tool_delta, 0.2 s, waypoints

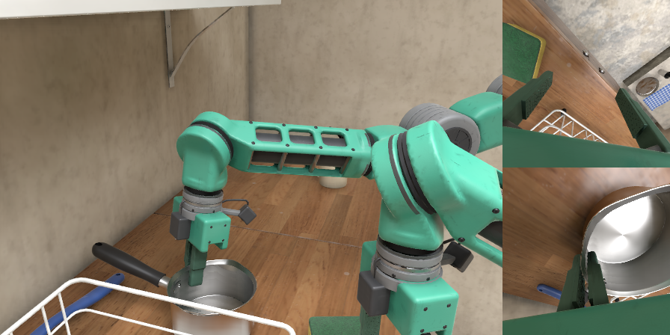R -100 448 636, -14 98 -10, 56 -1 -83, 7. L 159 397 399, 0 100 0, 21 0 -98, 104. Base. Camera 483, 0 35 94, 100 0 0

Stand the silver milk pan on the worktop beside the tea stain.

R500499500500500500493 L500500500 B500500500
